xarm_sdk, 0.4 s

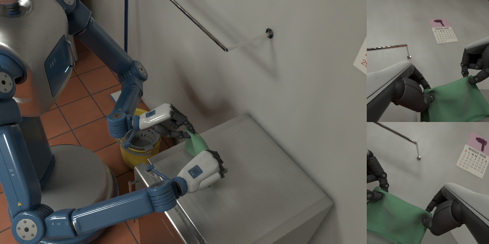R 823 -187 990, 35 61 -71, 55 48 68, 0, tips 22 56 174, 23 82 177, 10 64 89, -14 61 80, -31 59 72. L 703 -59 987, 85 8 -52, -45 -39 -80, 0, tips 26 -59 174, 24 -81 177, 10 -64 89, -14 -61 80, -31 -59 72. Camera 846 -1044 2176, -11 65 -75, 98 22 4
right.set_servo_cartesian([822.8, -187.2, 989.8, 136.3, -9.6, 140.5])
right.set_gripper_position(0)
right.move_thumb(22.0, 56.4, 174.0)
right.move_index(22.8, 82.3, 177.0)
right.move_middle(9.6, 63.8, 89.4)
right.move_ring(-14.0, 60.7, 79.7)
right.move_little(-31.0, 59.4, 72.3)
left.set_servo_cartesian([703.1, -59.4, 987.2, -122.6, -17.2, -74.1])
left.set_gripper_position(0)
left.move_thumb(25.8, -58.5, 174.4)
left.move_index(24.2, -80.7, 177.3)
left.move_middle(9.6, -63.9, 88.8)
left.move_ring(-14.2, -61.2, 79.6)
left.move_little(-31.2, -59.4, 71.9)

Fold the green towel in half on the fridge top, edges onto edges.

right.set_servo_cartesian([800.8, -185.5, 997.9, 141.1, -10.7, 125.2])
right.move_thumb(23.5, 75.9, 166.4)
right.move_index(26.8, 59.4, 168.0)
right.move_middle(9.5, 64.0, 89.5)
right.move_ring(-14.2, 61.0, 79.5)
right.move_little(-30.5, 59.4, 72.1)
left.set_servo_cartesian([717.2, -33.1, 994.6, -122.8, -16.0, -85.7])
left.move_thumb(24.5, -78.4, 166.1)
left.move_index(27.4, -56.7, 167.2)
left.move_middle(9.5, -63.5, 89.1)
left.move_ring(-14.4, -61.5, 79.4)
left.move_little(-30.6, -59.4, 71.8)
